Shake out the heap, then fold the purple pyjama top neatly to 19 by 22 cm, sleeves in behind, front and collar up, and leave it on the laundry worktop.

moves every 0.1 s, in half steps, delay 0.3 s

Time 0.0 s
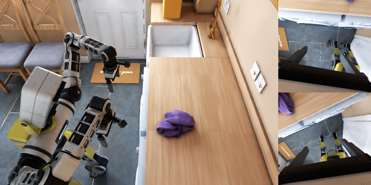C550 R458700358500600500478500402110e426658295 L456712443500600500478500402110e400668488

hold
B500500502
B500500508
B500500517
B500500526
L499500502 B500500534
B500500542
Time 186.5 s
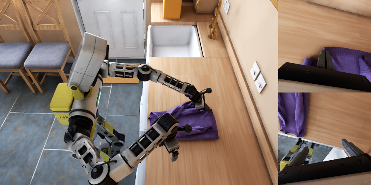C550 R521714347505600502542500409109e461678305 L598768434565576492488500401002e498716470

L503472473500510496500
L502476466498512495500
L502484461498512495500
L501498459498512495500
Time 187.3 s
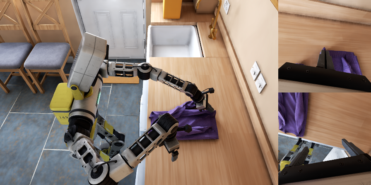C550 R521714347505600502542500409109e461678305 L599759422568571481474500404002e499713466

L499522482
L499520488
L498518490
L500510496
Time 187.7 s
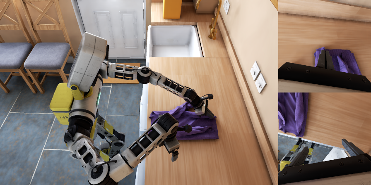C550 R521714347505600502542500409109e461678305 L599764416570568477469500405002e498716462

hold
hold
hold
L497508501
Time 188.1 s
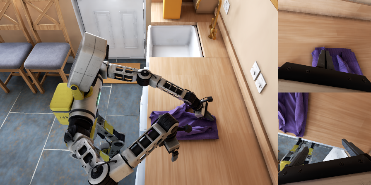C550 R521714347505600502542500409109e461678305 L599767415570568477469500405002e497718460

L495514502500500500510
L497510503500502500507
hold
L500500500
hold
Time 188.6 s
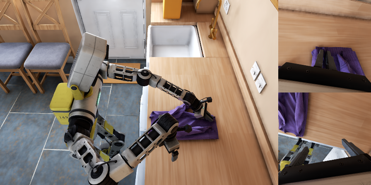C550 R521714347505600502542500409109e461678305 L598768415570568477469500405008e497719462

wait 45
L500500500500500500507
hold
hold
hold
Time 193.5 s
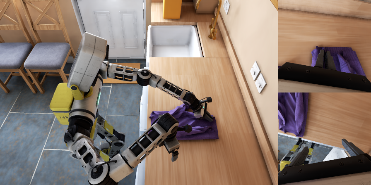C550 R521714347505600502542500409109e461678305 L598768415570568477468500405008e497719462

L500498500500500500505
L496488498
L492474494500498500504
L487462494
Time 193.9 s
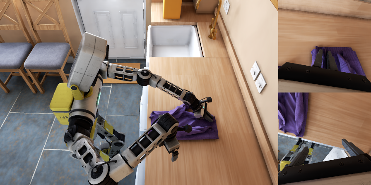C550 R521714347505600502542500409109e461678305 L598768415569568477468500405020e497719462

L483452494501500503509e505458528
L473452506503496512500e504454526
L461454518505490522508
L452456529506486525500
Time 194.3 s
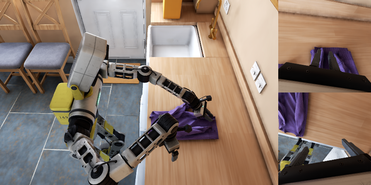C550 R521714347505600502542500409109e461678305 L596762414570568478469500405033e498715465

L447454540506486527509
L443458544506486527500
L439462547506486527513
L437468548505490528500
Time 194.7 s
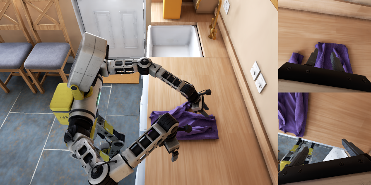C550 R521714347505600502542500409109e461678305 L586751420558580486478500402050e499703474

L438472551503494532513e488468541
L436476555505496533500
L436480555505496533513
L440482550503496532500
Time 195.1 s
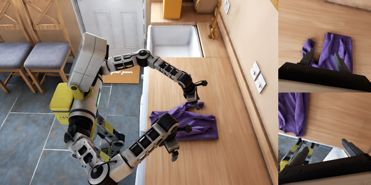C550 R521714347505600502542500409109e461678305 L573744431542591493485500401076e497696483

L451486541504496530500
L470492524502498521500
hold
hold
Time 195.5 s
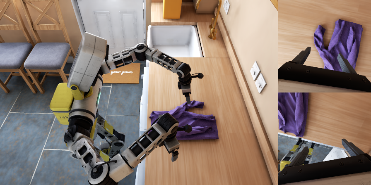C550 R521714347505600502542500409109e461678305 L562740441523597497488500401089e495693489

hold
L518516504500498491495
L538534508500496480489
L550546511498496475500
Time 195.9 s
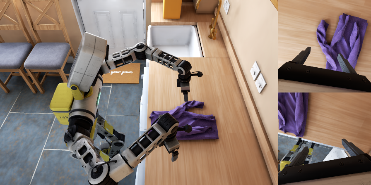C550 R521714347505600502542500409109e461678305 L559739442517598498489500401089e495693490

L555548509498498475495
L557550510498498475500e500524504
L554552511499496473494
L551550509499496473500
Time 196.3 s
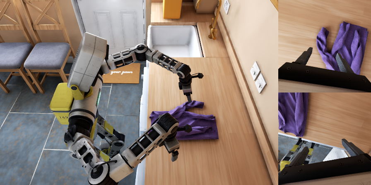C550 R521714347505600502542500409109e461678305 L568746444531595497491500400073e495696492

L545548507498498475500
L535544505497498481500
L525540503499498488500
L518538499
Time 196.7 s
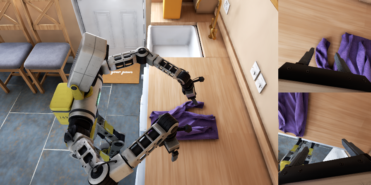C550 R521714347505600502542500409109e461678305 L580759446550587497494500400067e496704492

L514538498
L512534499
L509526500
L504514500
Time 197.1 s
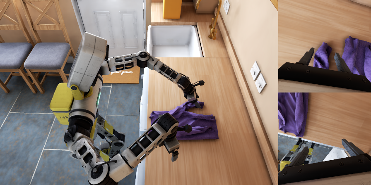C550 R521714347505600502542500409109e461678305 L584766446554584497495500400067e496708490

hold
L500500500
L500500500500500500485
hold
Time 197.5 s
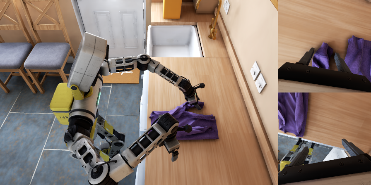C550 R521714347505600502542500409109e461678305 L586771446554584497494500400067e497712487

hold
hold
L500500500500500500487
hold
hold
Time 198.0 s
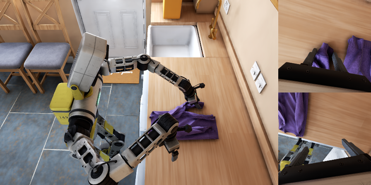C550 R521714347505600502542500409109e461678305 L586771446554584497494500400052e497712487

hold
L500500500500500500490
L500500500500500500490
L500500500500500500496
hold
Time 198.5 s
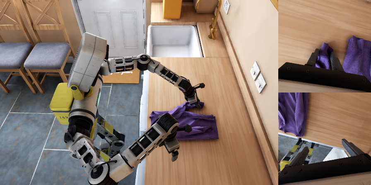C550 R521714347505600502542500409109e461678305 L586771446554584497494500400039e497712487

hold
hold
L500500500500500500490
L500500500500500500490
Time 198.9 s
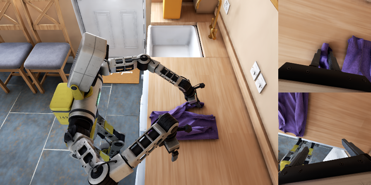C550 R521714347505600502542500409109e461678305 L586771446554584497494500400025e497712487

L500500500500500500497
hold
L500500500500500500494
L500500500500500500494
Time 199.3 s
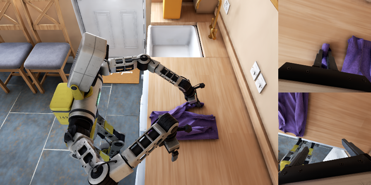C550 R521714347505600502542500409109e461678305 L586771446554584497494500400013e497712487

hold
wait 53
L495484496
L493464490501502498500e499474508
L490450487499504497500
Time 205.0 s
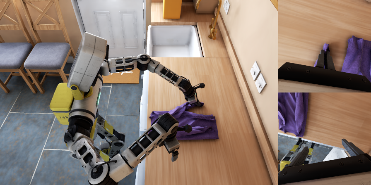C550 R521714347505600502542500409109e461678305 L586771446554584497494500400005e497712487

L489448486
L490450483500504500500
L492454479501504498500
L492458468500504496500
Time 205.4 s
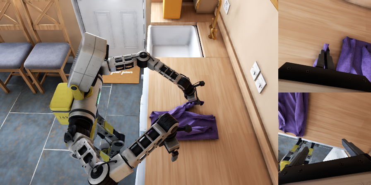C550 R521714347505600502542500409109e461678305 L584762444555583496493500400005e497706490

L495460456500506496500
L494464445500506496500
L494466436500506496500e505478465
L496472435500506496500
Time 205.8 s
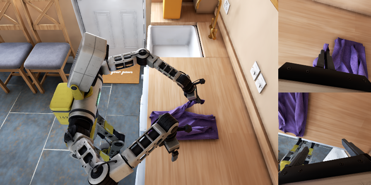C550 R521714347505600502542500409109e461678305 L582752437557582494489500401005e497702488

L497484437500506496500
L499498443500506496500
L503512449498506495500
L507524450498506495500
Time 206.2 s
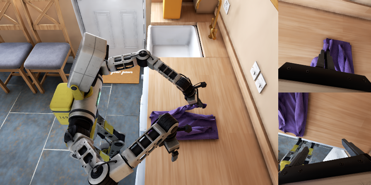C550 R521714347505600502542500409109e461678305 L581747425559580491485500401005e498699482

L510530454500506496500
L510534463500506496500
L512534477498506495500
L517534492
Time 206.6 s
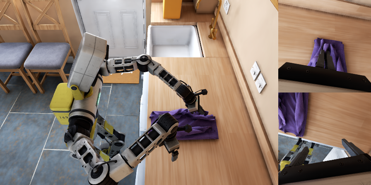C550 R521714347505600502542500409109e461678305 L582751412561578488480500402005e499703471

L517536501500502500500
L518536508
L521534512
L520530513
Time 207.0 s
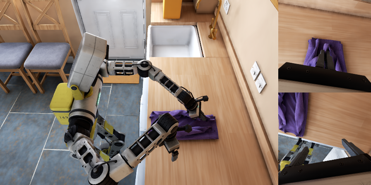C550 R521714347505600502542500409109e461678305 L585758410562577486477500403005e499708467

L516524509
L508514506
hold
hold
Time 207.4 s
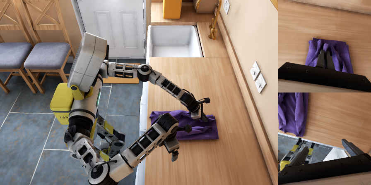C550 R521714347505600502542500409109e461678305 L589764412562577486477500403005e498712464

L510504493
L516510489500500500509
L509510491
hold
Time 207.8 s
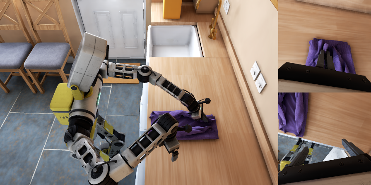C550 R521714347505600502542500409109e461678305 L591766412562577486477500403005e498714461

hold
L500500500500500500514
hold
L500498500500500500506
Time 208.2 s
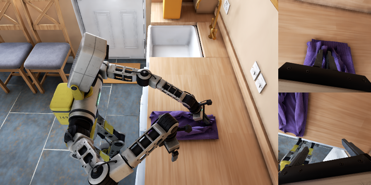C550 R521714347505600502542500409109e461678305 L592767411562577485477500403014e497715458

L496484500
L494466499500500500506
L488450501e507462527
L481440503500500500510
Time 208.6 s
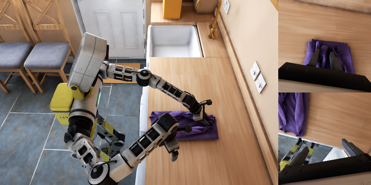C550 R521714347505600502542500409109e461678305 L592767411562577485477500403034e497715457

L468442508502500510500
L455446513504500520510
L441448520506500527500
L429448527506500527510
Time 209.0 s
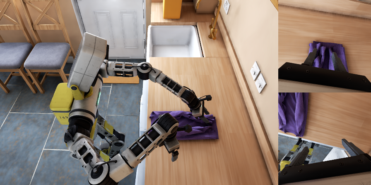C550 R521714347505600502542500409109e461678305 L588755411562577486477500403050e499708464

L417448533506500527500e493452554
L412450535506500527510
L413452529506500527500
L415454523506500527508
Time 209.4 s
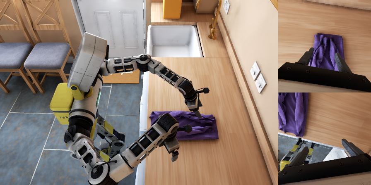C550 R521714347505600502542500409109e461678305 L575744416547587489477500403070e499699472

L419458519506500525500
L422460513505500524507
L423460511505500524500e489470515
L423460511505500522508
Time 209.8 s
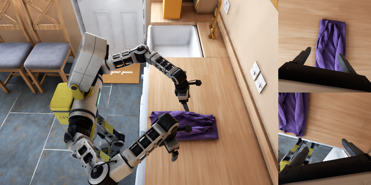C550 R521714347505600502542500409109e461678305 L554733423529596494477500403088e496690484

L425464510505500522500
L429468507505500522507
L438472507505500524500
L449476506504502521500
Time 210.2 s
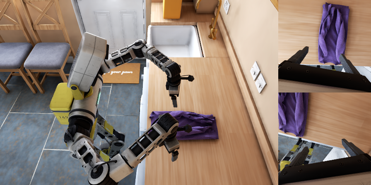C550 R521714347505600502542500409109e461678305 L540725425516599497477500403103e494685487

L470484504502500514500
hold
hold
hold
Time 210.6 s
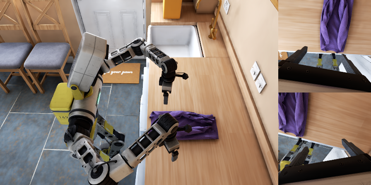C550 R521714347505600502542500409109e461678305 L527719427500600500477500403110e493682488

hold
L516528498500496496485
L534558498500490491470e505520502
L545578498498488490500e508528501
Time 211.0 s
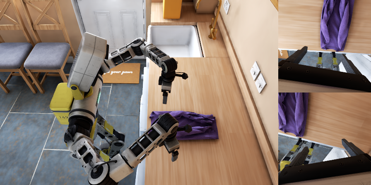C550 R521714347505600502542500409109e461678305 L527719427500600500477500403110e493682487

L549584498498488490485
L551588499498488490500
L549588498498490490485
L542582499498490490500
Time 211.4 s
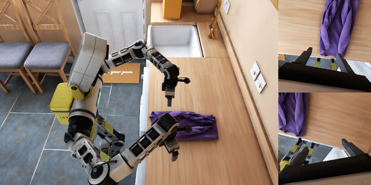C550 R521715347505600502542500409109e461678305 L535732426505600500484501401066e494686488

L534574498500490491500
L525564498501492494500e508528488
L519558497e505524489
L515552500e504524491
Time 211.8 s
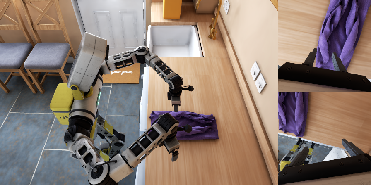C550 R521714347505600502542500409109e461678305 L544750426512599499492500400050e496696486

L511550500498502499496e502522496
L509540500e502518496
L507532499500500500489
L503518497
